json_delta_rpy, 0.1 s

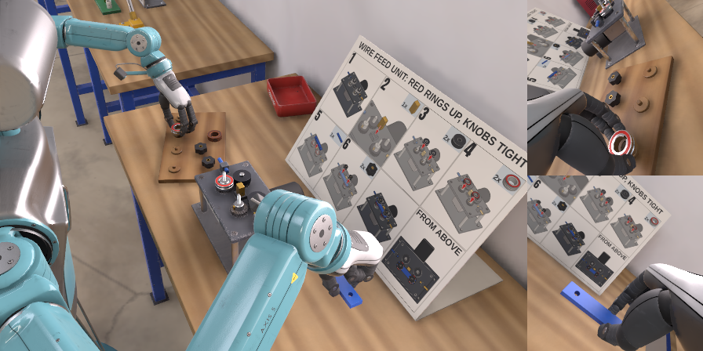R 546 -368 191, 0 6 -100, 100 5 0, 6, tips 15 33 124, 16 62 125, 7 45 63. L 471 315 38, 0 0 -100, -50 86 0, 28, tips 15 -25 124, 24 -68 125, 6 -68 125. Base. Camera 263 -729 773, 30 70 -65, 93 -38 2

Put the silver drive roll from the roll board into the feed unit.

{"right": {"grip": 0.00}, "left": {"position": {"x": 0.1, "y": -0.7, "z": 17.3}, "rotation": {"roll": 0.0, "pitch": 0.0, "yaw": -1.0}, "grip": 0.14}}
